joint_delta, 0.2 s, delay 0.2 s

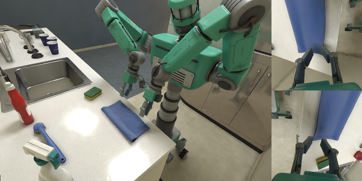R joints 131 17 58 130 -91 -59 18, 388 -93 979, 35 -1 -94, 94 -1 35, 24. L joints 149 -1 40 128 -82 -32 24, 407 90 981, 40 2 -92, -91 -12 -40, 24. Torso joints 298. Base. Camera 793 414 1485, -56 -58 -59, -75 66 6

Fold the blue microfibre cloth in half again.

R534628518510670454317500 L458473577342761367542504 B500500500
